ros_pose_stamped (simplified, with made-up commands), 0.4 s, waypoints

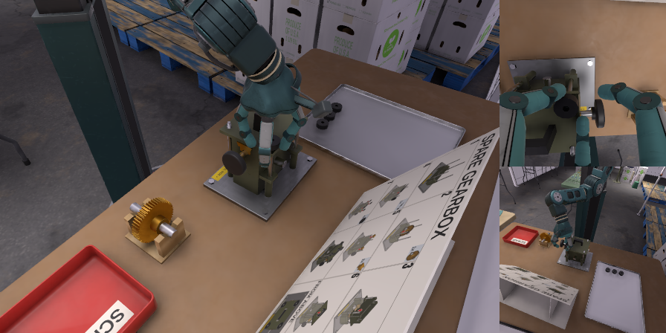R 244 -447 162, -1 -2 -100, -98 -20 2, 49, tips 0 -34 153, 27 16 152, -29 17 153. Base. Camera 123 -893 571, 14 70 -70, 98 -19 1
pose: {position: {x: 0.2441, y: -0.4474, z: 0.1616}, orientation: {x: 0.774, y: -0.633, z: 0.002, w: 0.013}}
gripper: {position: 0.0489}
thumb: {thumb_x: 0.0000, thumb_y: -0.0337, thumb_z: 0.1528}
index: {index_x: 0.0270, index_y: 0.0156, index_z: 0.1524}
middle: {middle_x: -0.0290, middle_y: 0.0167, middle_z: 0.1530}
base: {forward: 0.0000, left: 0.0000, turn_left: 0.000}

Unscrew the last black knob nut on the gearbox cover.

pose: {position: {x: 0.2565, y: -0.4313, z: 0.1601}, orientation: {x: 0.707, y: -0.707, z: -0.001, w: 0.001}}
gripper: {position: 0.0434}
thumb: {thumb_x: 0.0000, thumb_y: -0.0304, thumb_z: 0.1519}
index: {index_x: 0.0269, index_y: 0.0159, index_z: 0.1527}
middle: {middle_x: -0.0270, middle_y: 0.0154, middle_z: 0.1526}
base: {forward: 0.0004, left: 0.0000, turn_left: 0.005}
